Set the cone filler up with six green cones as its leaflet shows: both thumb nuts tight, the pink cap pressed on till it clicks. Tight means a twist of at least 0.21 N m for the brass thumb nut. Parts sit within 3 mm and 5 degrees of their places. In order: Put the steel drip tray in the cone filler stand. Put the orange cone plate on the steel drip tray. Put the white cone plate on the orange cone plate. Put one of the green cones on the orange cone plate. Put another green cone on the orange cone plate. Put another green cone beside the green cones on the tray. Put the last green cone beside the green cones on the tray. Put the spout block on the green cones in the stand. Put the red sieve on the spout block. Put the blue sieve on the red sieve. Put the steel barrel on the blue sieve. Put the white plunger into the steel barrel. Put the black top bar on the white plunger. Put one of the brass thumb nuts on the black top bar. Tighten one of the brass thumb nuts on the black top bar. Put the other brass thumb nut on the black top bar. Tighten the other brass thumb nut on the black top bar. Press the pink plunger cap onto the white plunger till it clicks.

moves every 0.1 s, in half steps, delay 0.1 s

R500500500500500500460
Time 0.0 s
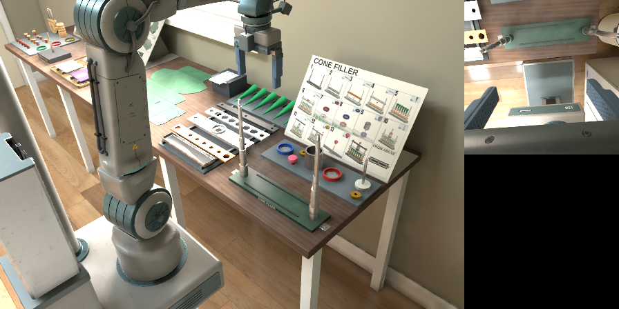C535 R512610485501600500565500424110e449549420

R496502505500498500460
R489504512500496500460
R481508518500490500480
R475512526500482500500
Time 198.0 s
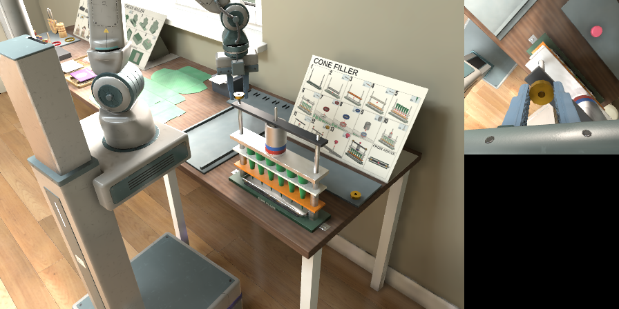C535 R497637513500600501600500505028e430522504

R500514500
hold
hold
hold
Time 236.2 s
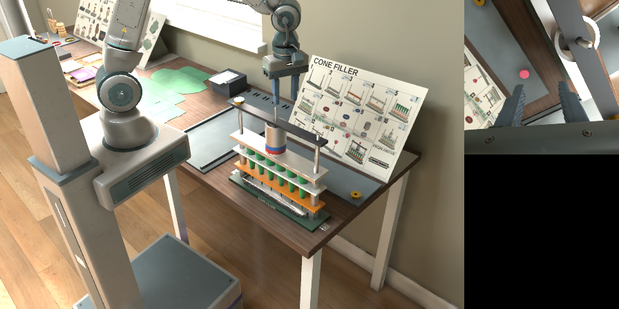C535 R534639500499600499407499462041e463533512

R579562465500456500500
R576566468501458498500
R572570469501460498500
R568572468501460498500
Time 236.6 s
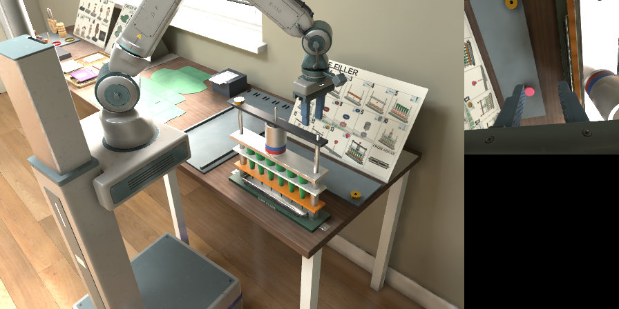C535 R551653492499600499424499435041e482546508

R565576469501460498500
R563580470499460498500
R558584471499460498500
R554584472501458498500
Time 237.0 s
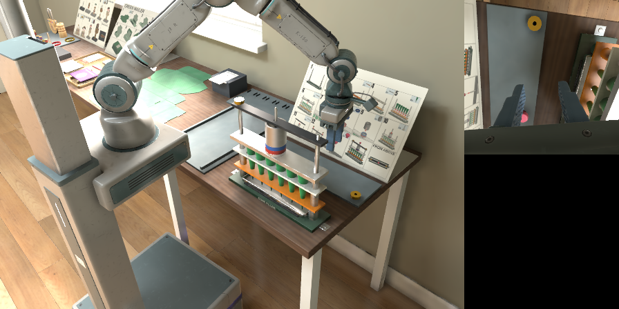C535 R566670486500600499447499415041e496563501

R548580472501460498500
R543574475501462498500
R535566481501470498500
R527558485501478498500
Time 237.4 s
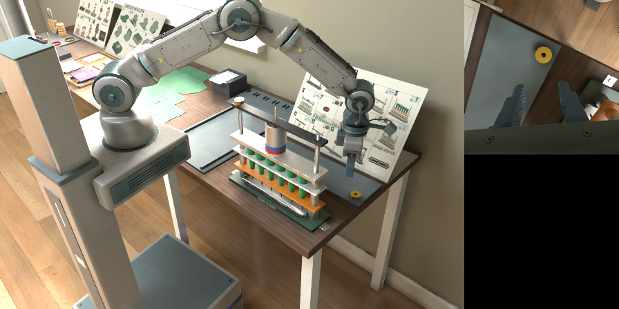C535 R576687480500600500474500403041e505580494

R515544490498486499500
R510528495498494499500
R504512499
R500504500
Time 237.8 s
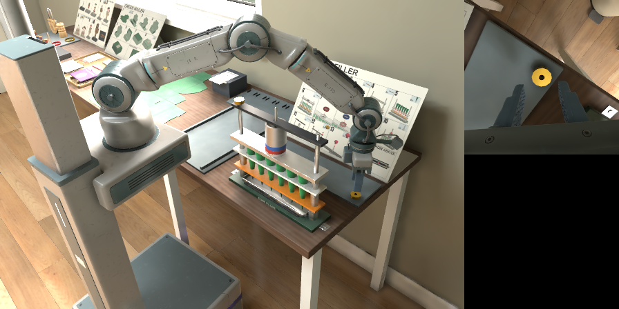C535 R580696478500600499483499401041e507587493

hold
hold
R500510500
R500520500
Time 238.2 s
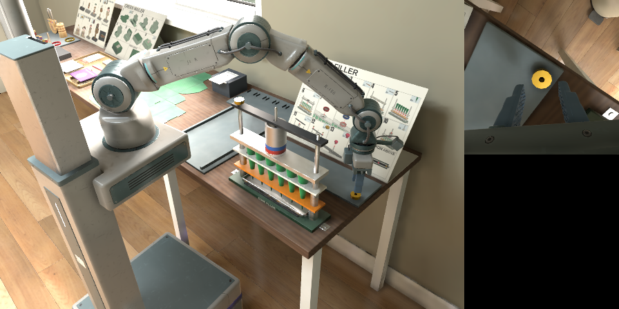C535 R579697478500600499483499402041e507587493

R502534499
R502542499
R500540500500498500500
R500526500
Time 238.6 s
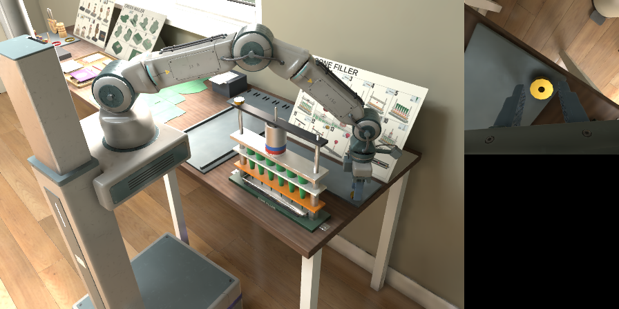C535 R580705478500600499483499401041e509593492

R500512500
hold
hold
hold
R500500500500500500460
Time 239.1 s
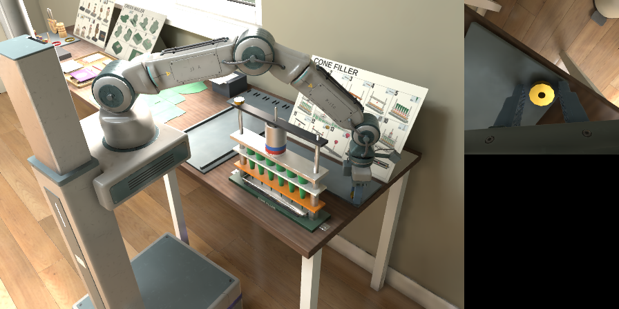C535 R580707478500600499484499401041e509594492

hold
hold
hold
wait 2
R500486500
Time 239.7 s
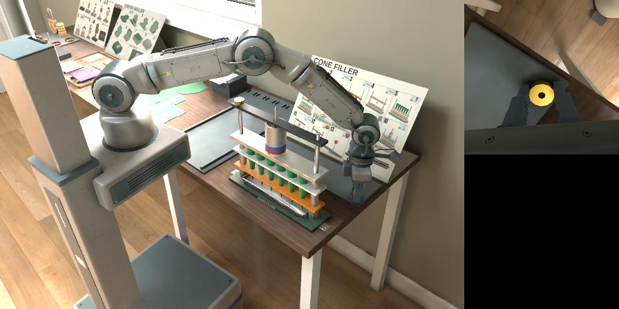C535 R580707478500600499483499401029e509594492

R500472500
R500454500500498500500
R498442499500492500500
R492430498500482500500
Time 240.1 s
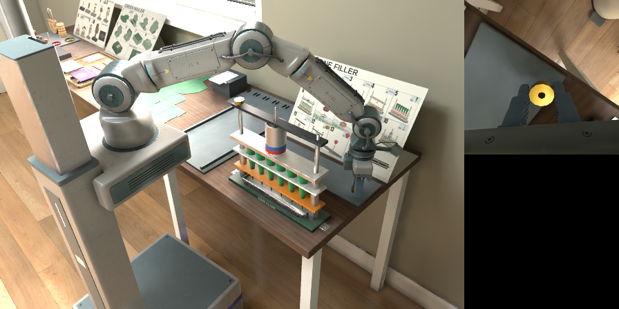C535 R580698478500600499486499401029e507588492

R489420495500474500500
R486410492500466500500
R482402491500458500500
R477398487500454500500
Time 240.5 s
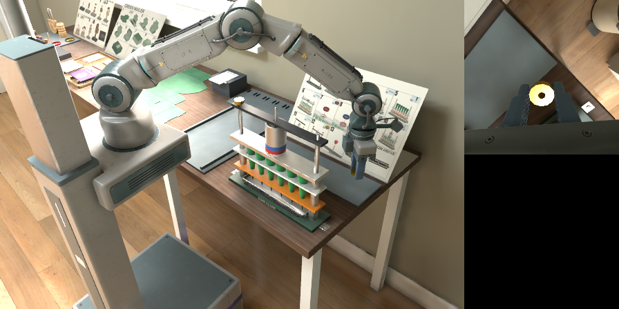C535 R577678477501600499512499401029e501573490

R473398484501454502500e455434475
R471400483499452502500e455438475
R470402483499452502500
R466402482500450500500
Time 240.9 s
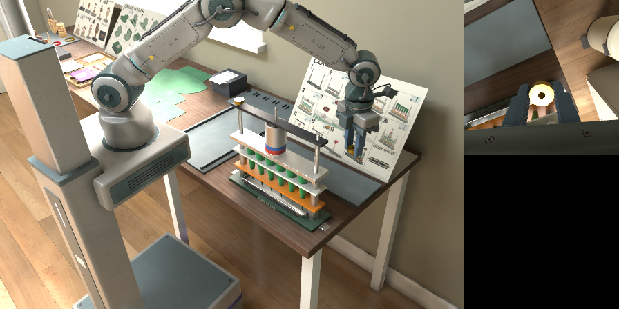C535 R570656474501600500546499411029e491558485

R462404479500448500500
R459410478501446502500
R458420480499444502500
R460438480500448500500
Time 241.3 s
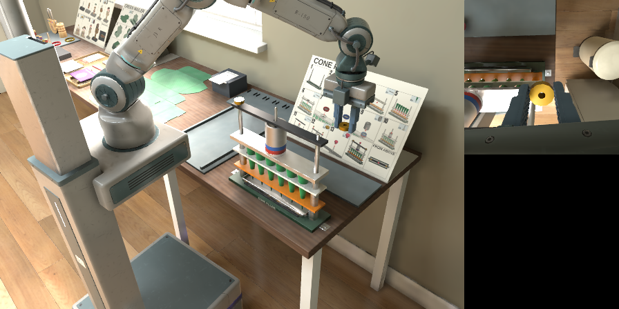C535 R561637470501600500578499438029e479547482

R464452481500456500500
R468462480500466500500
R468470482499476502500
R461478478500488500500
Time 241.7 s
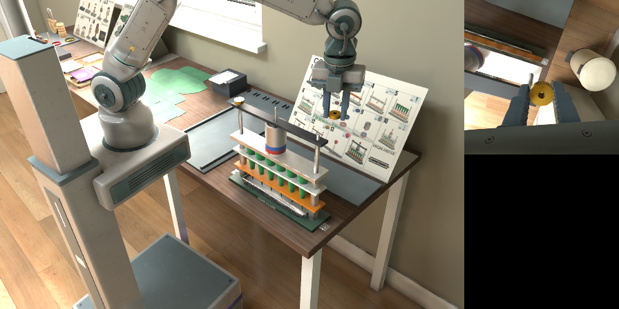C535 R553628466501600500592500461029e470541480

R457488477500496500500
R462500479
R475508486
R490508493
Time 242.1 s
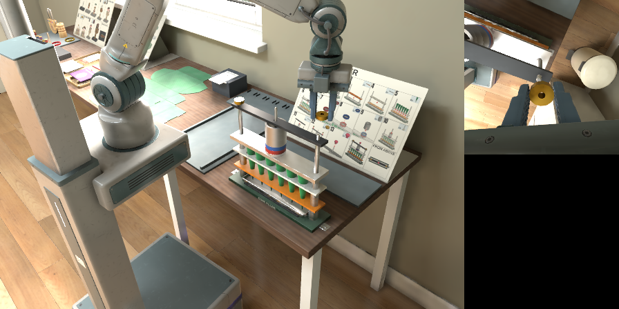C535 R545627462501600500593499463029e465537480

hold
hold
hold
R498510501502498501500
R498524501
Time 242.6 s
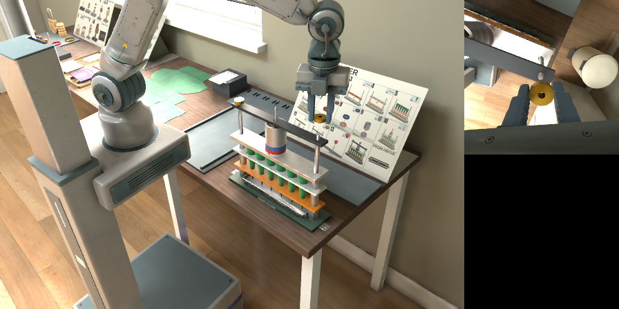C535 R545628461501600500593500463029e465537479

R500536500
R502540501
R499532502
R500522500
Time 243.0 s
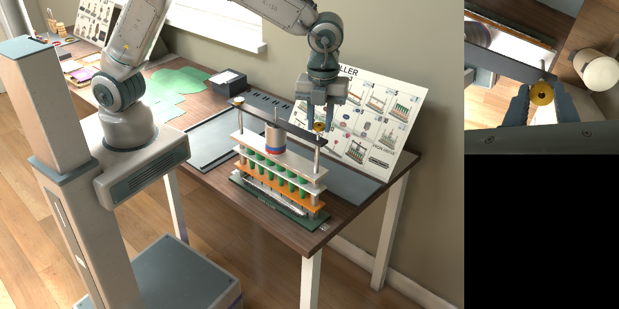C535 R545636462500600501593500463029e467539478

R498516499
R500514500
R500508500
hold
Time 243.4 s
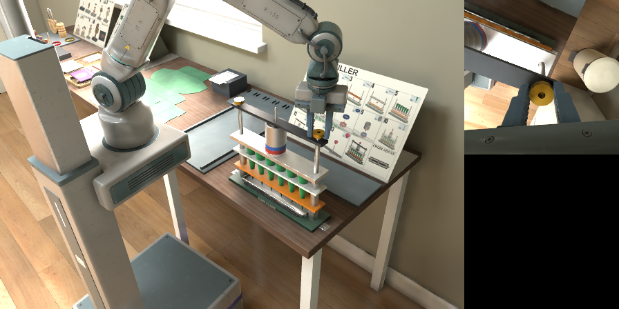C535 R545639462500600501593500463029e468540478

hold
R500500500500544500500
R500500500500586500500
R500500500500602500500
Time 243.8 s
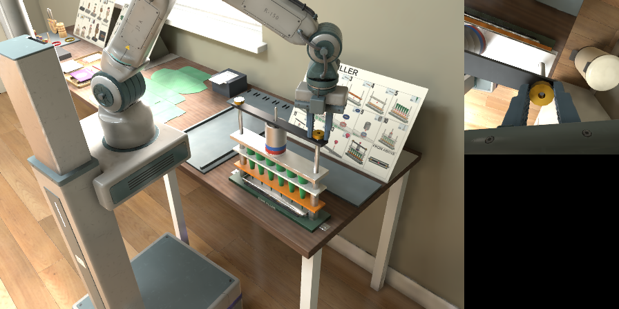C535 R545639462501600501582500443029e469539480

R500500500500602500500
R498500499500602500500
R498500499500602500500
R498500501499602502500
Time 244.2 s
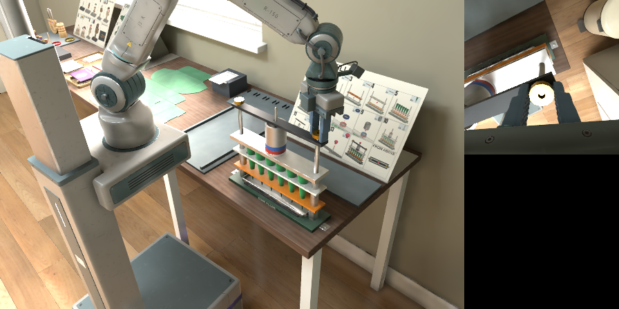C535 R546639460501600500519500402029e470539486

R498500501499602502500e507500519
R498500501500602500500
R498500501500602500500
R498500501500602500500
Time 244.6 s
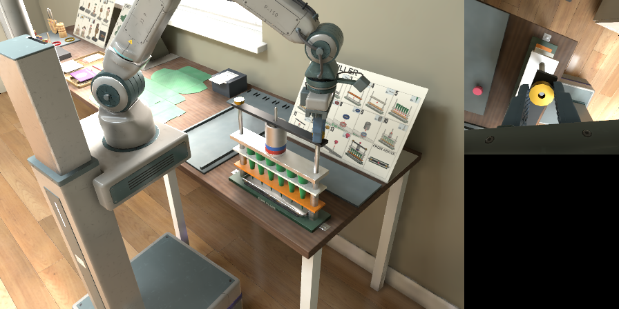C535 R546639459501600499445500417029e472539490

R499500504500602500500
R499500504502602501500
R499500504502602501500
R499500504500602500500
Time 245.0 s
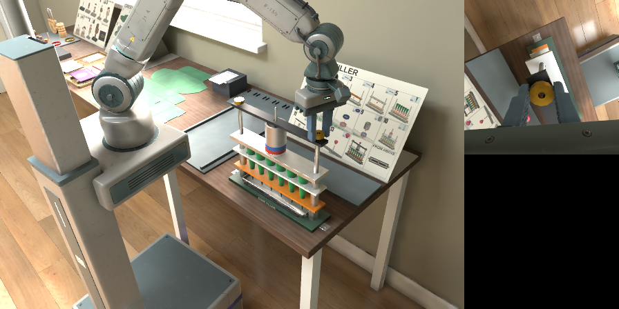C535 R545639458500600499402500479029e474540496

R499500502500602500500
R499500502502602501500
R499500502502602501500
R501500502500602500500e510508522
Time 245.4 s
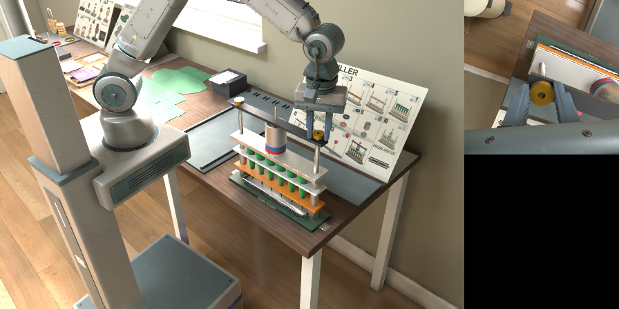C535 R543639459500600500416500554029e477542502

R501500502500602500500
R501500502500602500500
R501500502500596500500
R501500502500560500500
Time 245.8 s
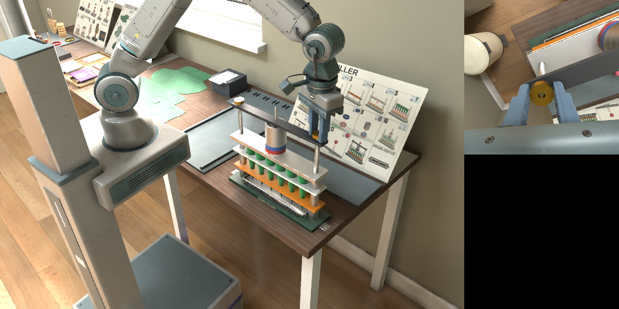C535 R543639460499600500477500597029e479544507

hold
hold
hold
R501500502500500500515
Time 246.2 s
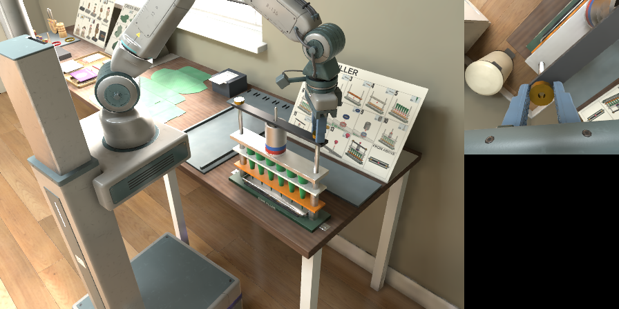C535 R543639460499600500495500600029e479544508

R501500502500500500509
hold
hold
R499500498500476500500
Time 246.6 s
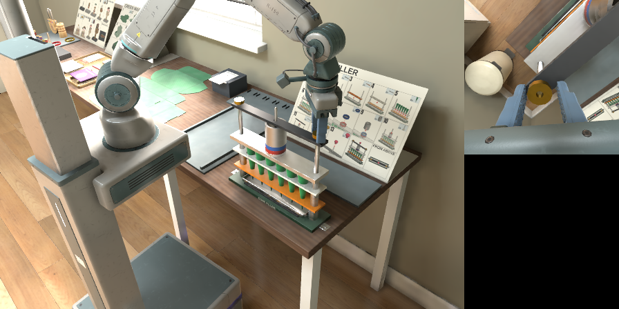C535 R543639460499600500495500600038e479544508

R501500498500434500500
R500500500500404500500
R500498500500396500500
R500500500500396500500
